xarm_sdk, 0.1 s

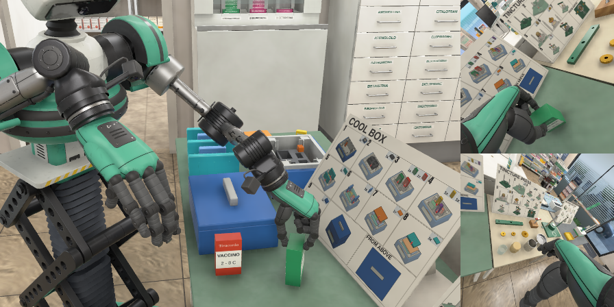R 529 -250 310, 0 0 -100, 100 0 0, 96, tips 15 -12 123, 21 106 124, 4 106 125, -13 107 122, -28 104 102. L 603 101 90, 0 0 -100, -93 -36 0, 16, tips 15 -23 124, 15 -65 125, 6 -44 74, -10 -40 65, -21 -39 59. Base. Camera 922 -587 630, -53 74 -41, 81 59 1
right.set_servo_cartesian([529.1, -249.9, 310.2, 179.9, 0.0, 90.0])
right.set_gripper_position(850)
right.move_thumb(14.9, -12.0, 123.1)
right.move_index(21.1, 105.7, 124.2)
right.move_middle(4.0, 106.2, 125.3)
right.move_ring(-12.5, 106.7, 121.6)
right.move_little(-28.2, 104.4, 102.2)
left.set_servo_cartesian([603.1, 100.7, 89.6, 179.9, 0.2, -69.0])
left.set_gripper_position(144)
left.move_thumb(15.4, -23.4, 124.2)
left.move_index(15.2, -65.3, 125.4)
left.move_middle(6.3, -43.8, 73.6)
left.move_ring(-9.8, -40.2, 65.4)
left.move_little(-21.5, -39.3, 59.0)
base.move(0.0, 0.0, 0.0)

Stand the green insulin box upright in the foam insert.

right.set_servo_cartesian([529.0, -249.7, 310.3, 179.9, 0.0, 90.0])
left.set_servo_cartesian([603.1, 104.7, 92.7, 180.0, 0.2, -69.0])
left.set_gripper_position(2)
left.move_thumb(18.3, -53.3, 113.8)
left.move_index(20.1, -37.7, 113.5)
left.move_middle(6.3, -43.7, 71.2)
left.move_ring(-9.8, -40.2, 63.1)
left.move_little(-20.9, -39.2, 56.5)
